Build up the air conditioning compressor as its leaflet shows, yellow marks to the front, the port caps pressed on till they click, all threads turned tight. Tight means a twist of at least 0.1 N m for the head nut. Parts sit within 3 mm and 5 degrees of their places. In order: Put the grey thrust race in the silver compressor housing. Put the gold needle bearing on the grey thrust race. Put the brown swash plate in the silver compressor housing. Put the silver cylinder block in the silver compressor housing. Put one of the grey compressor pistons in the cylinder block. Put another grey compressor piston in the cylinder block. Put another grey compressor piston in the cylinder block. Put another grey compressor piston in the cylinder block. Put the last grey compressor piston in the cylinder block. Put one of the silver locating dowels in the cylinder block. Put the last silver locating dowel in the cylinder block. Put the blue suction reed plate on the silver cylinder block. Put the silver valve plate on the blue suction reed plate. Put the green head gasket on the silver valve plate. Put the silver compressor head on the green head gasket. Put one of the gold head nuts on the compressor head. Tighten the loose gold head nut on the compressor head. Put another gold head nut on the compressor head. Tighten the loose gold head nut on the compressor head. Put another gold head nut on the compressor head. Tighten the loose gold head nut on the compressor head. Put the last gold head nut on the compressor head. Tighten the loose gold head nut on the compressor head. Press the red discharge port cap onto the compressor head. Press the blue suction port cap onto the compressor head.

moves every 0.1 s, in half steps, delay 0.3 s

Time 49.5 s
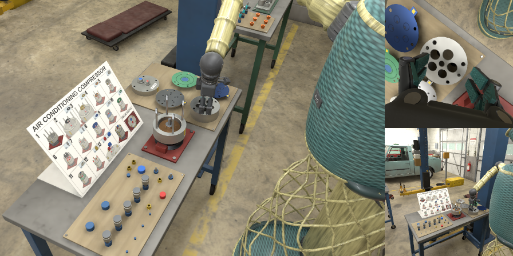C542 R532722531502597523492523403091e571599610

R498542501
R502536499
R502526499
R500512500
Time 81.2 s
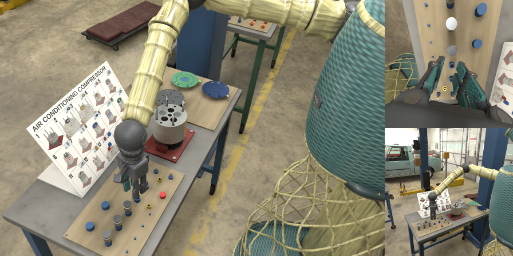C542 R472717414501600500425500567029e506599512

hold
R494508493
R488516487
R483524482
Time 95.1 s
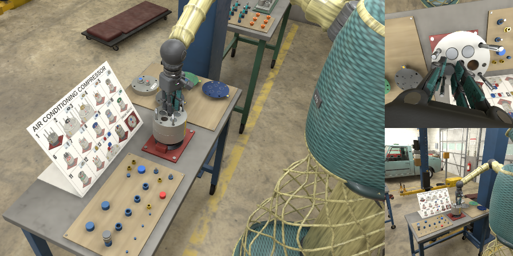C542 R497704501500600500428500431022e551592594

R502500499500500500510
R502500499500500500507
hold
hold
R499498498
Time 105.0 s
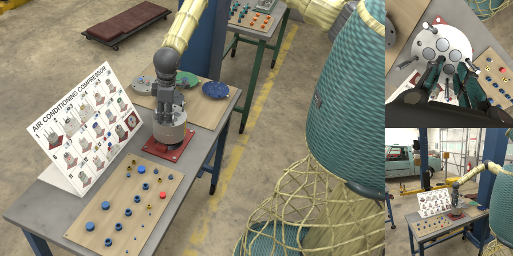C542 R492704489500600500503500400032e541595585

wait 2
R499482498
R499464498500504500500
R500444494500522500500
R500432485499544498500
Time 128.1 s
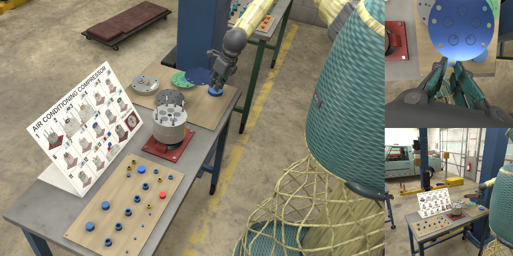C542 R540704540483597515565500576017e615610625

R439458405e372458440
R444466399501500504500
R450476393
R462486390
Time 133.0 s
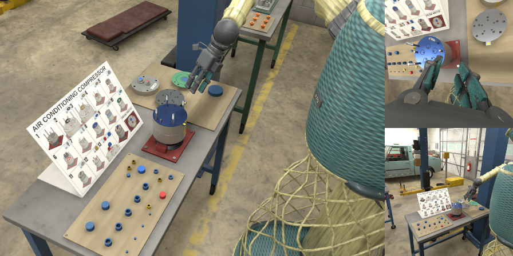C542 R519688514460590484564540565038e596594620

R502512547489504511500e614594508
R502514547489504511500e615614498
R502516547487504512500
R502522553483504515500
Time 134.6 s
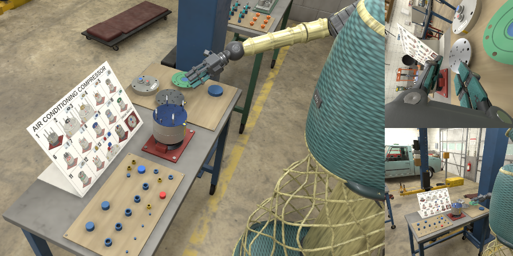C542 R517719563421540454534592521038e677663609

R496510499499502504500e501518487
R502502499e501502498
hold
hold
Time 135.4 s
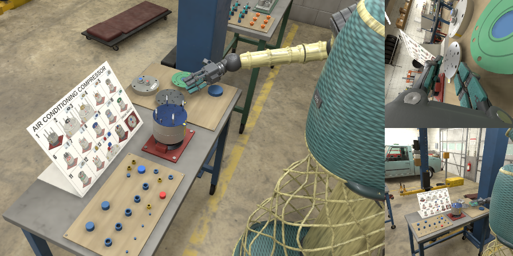C542 R514728566416529454525596515038e680684594

R470520481
R471510483
R477502485
R484500488
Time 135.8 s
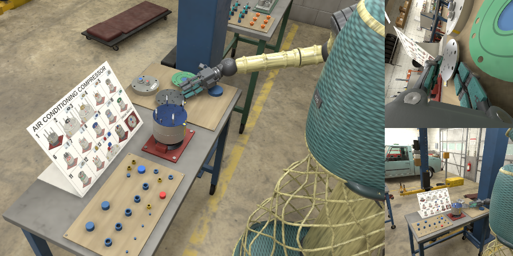C542 R510733562417529453525596515038e676689593

R492500492
hold
R500500500
hold
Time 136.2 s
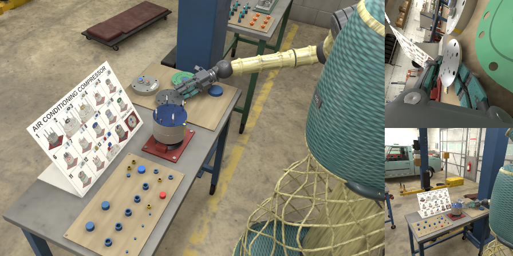C542 R505734559417529453525596515038e670690594

R500500500500500500462
hold
hold
hold
hold
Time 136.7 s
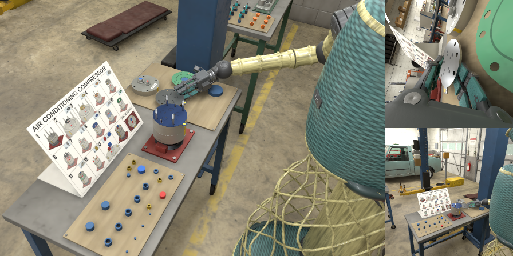C542 R505734559417529453525596515027e670690594

hold
hold
R500504500501500496500
hold
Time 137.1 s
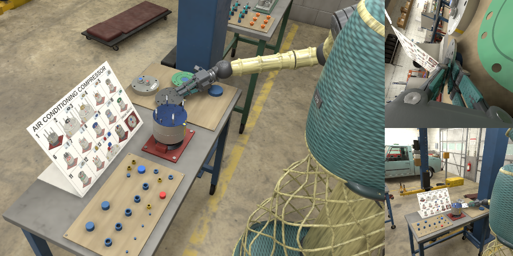C542 R505733559416527452524596514007e670691593

hold
R502506499
R502504499
R502496499
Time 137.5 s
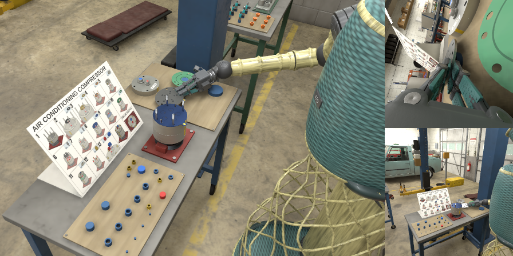C542 R505733559416527452523596514006e670692592

R502482499
R502462499
R501438498
R502412491
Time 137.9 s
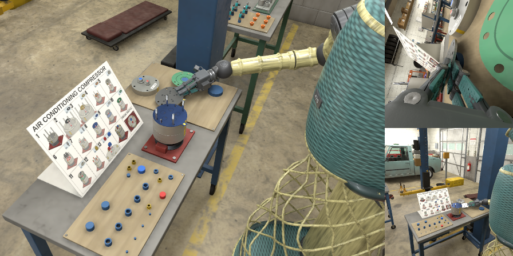C542 R505731559416527453524596514005e670690594

R501394481
R501390466
R502396454499500504500
R502424454497506505500
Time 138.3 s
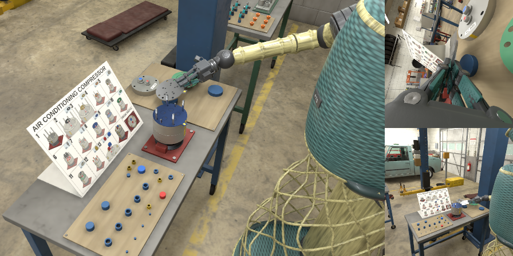C542 R505718559417530453527595515005e669675605

R501452458498514507500e438376548
R502464460498516507500e433392535
R500464463497518505500
R502468460496518507500
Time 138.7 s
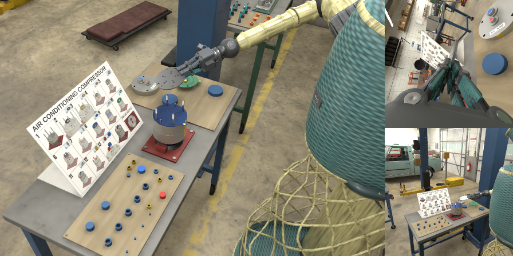C542 R506699550415529457526596513005e660646620

R503474458496516509500
R503476458499516511500
R502480460499516511500
R499480459497516511500e366430495
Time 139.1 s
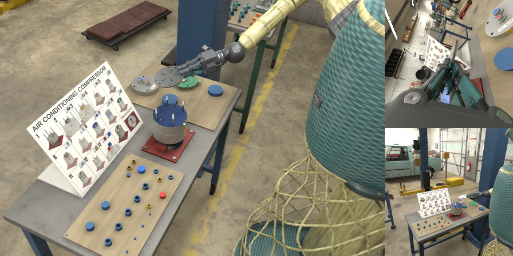C542 R506693541408524469523597508005e644624626

R500482448497512511500e367450484
R504486431497504513500
R505490420498496517500
R503496412496486518500
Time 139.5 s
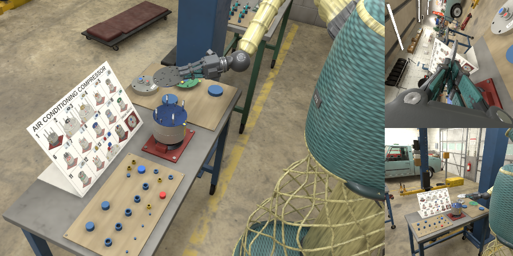C542 R506689532404518481518598503005e620610626

R504500410494472516500
R505504420496466516500
R506506438497466513500
R505506457496472509500
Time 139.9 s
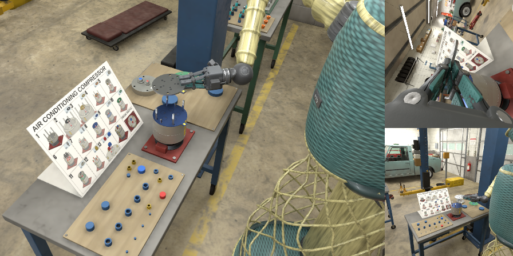C542 R507688514404507475507600501005e590606619

R501502475497480505500
R501500489499490504500
hold
R500498500501500502500
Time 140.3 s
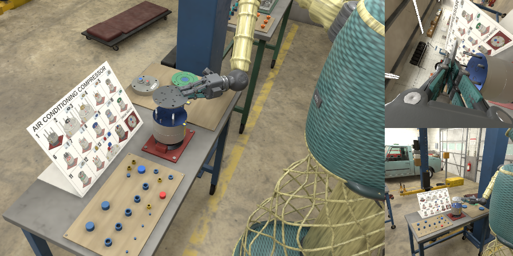C542 R509690502412499453500600499005e579608614

hold
hold
R501498498499500502500
R503502495497500503500
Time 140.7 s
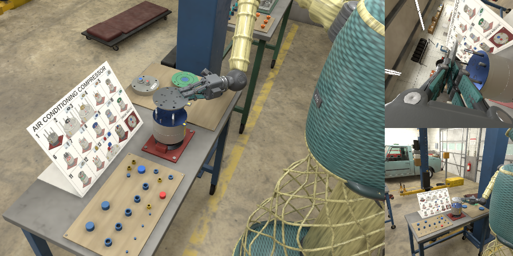C542 R509690501413499451499600499005e579607614

R504506491497500505500
R502508493
R501506496
R501508498499500502500
R502508499
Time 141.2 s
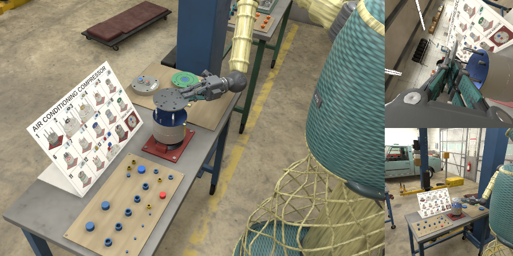C542 R509691500413497451498600498005e577609613

R500508500499500502500
R499508498
R499510498
R501508498
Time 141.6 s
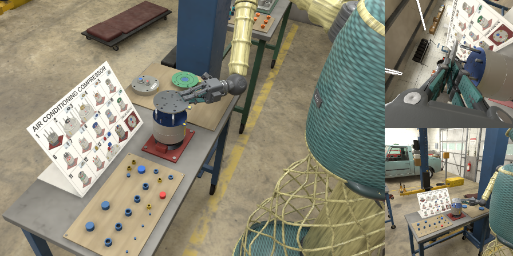C542 R509693500413497451497600498005e575610612

R501504498
hold
hold
R502510501
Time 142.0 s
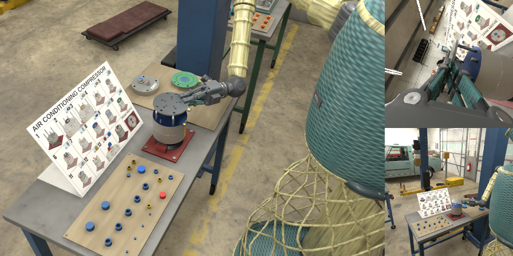C542 R509696500413496451497600498005e573612611

R502520501500500500500
R504528501503500495500
R504524501504500493500
R502516501503500495500
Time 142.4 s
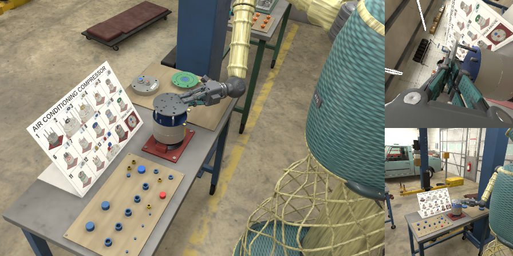C542 R509697500413496451497600498005e572613610

R502510501503500495500
hold
hold
R504498501502500499510
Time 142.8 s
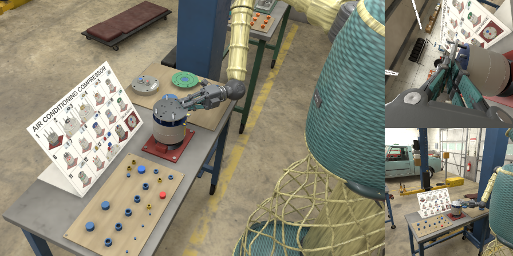C542 R509702500413501451502600500005e570613610

R504498501500500500507
hold
hold
R500500500
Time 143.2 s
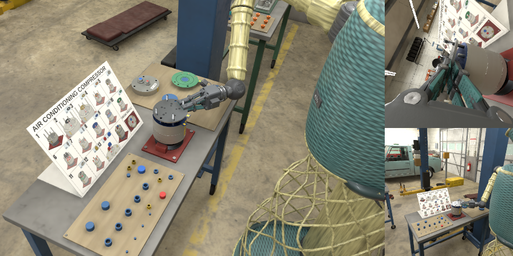C542 R509703500413504451504600502006e571613610

hold
hold
hold
R502496499503500495500
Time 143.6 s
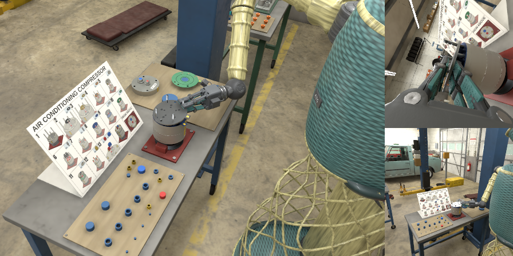C542 R509703500413504451504600501013e571613610

R502496501508500490500
R505494503512500482500
R507494502515500477500
R509494504514500475500e514446505
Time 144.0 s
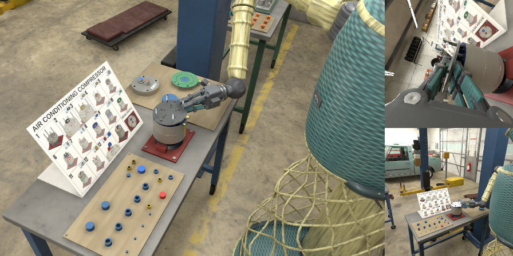C542 R509703501413507451507600503013e572612610

R510494506514500475500
R507496504514500475500
R507498502514500475500
R505498503513500478500
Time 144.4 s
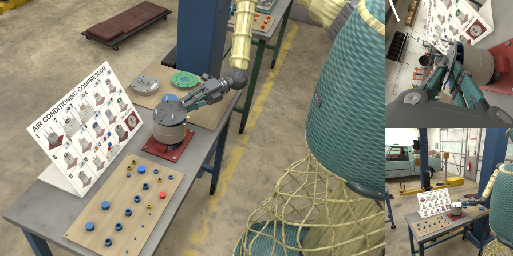C542 R511702502417529452525596515013e575600612

R502502501513500480500
R505506503512502482500
R505508503510502483500
R510504506510500483500
